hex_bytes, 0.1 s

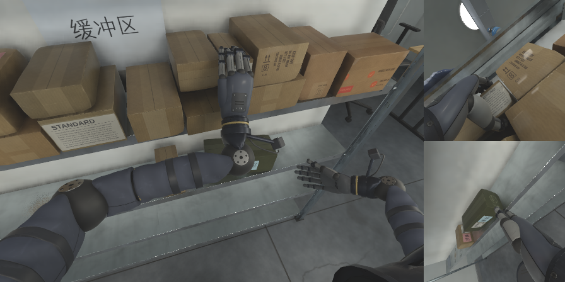R 306 607 377, -99 9 -6, 1 64 77, 29, tips 56 104 74, 27 144 97, 5 153 102, -17 145 97, -40 123 85. L 51 268 474, -17 5 98, -16 98 -8, 73, tips 15 -1 124, 21 -89 125, 4 -89 125, -12 -88 121, -28 -99 105. Head -16 48. Camera 1549, 0 74 67, 100 0 0

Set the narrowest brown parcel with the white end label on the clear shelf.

800800800800800800B2A8008008008008008008008008008008008008008008008007FC7FB80080080049D800800800800814800800816800800813800800826815800800
